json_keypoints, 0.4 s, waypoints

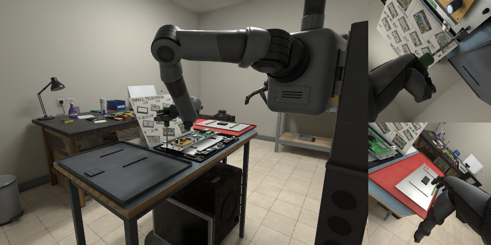R 469 -515 184, 0 0 -100, 98 21 0, 96, tips 17 -26 116, 31 121 114, 6 122 115, -20 122 111. L 635 246 173, 60 78 -17, -75 63 21, 0, tips 23 -35 94, 25 -43 67, 6 -39 66, -13 -37 59. Base. Camera -164 804 370, 70 -68 -22, -70 -72 -1
{"right": {"points": [468.7, -514.7, 304.1, 412.2, -526.7, 184.0, 525.6, -502.3, 184.2], "thumb": [16.5, -26.4, 115.9], "index": [30.7, 120.8, 113.8], "middle": [5.6, 122.3, 115.0], "ring": [-19.5, 121.9, 111.3]}, "left": {"points": [562.3, 152.7, 193.9, 627.1, 252.5, 175.4, 642.2, 239.9, 171.3], "thumb": [22.7, -35.4, 93.7], "index": [24.8, -43.4, 67.5], "middle": [5.6, -39.2, 65.7], "ring": [-12.9, -36.6, 58.9]}, "base": [0.0, 0.0, 0.000]}

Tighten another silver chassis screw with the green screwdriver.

{"right": {"points": [469.4, -515.5, 303.3, 412.8, -527.4, 183.2, 526.2, -503.1, 183.3], "thumb": [16.3, -29.8, 114.1], "index": [30.3, 120.5, 114.4], "middle": [5.6, 122.3, 115.1], "ring": [-20.0, 121.7, 111.3]}, "left": {"points": [552.6, 160.2, 192.8, 637.5, 243.5, 174.1, 649.5, 227.9, 170.1], "thumb": [22.7, -36.1, 93.7], "index": [24.8, -45.1, 63.9], "middle": [5.6, -39.2, 58.7], "ring": [-12.9, -38.3, 59.6]}, "base": [0.0, 0.2, 0.000]}
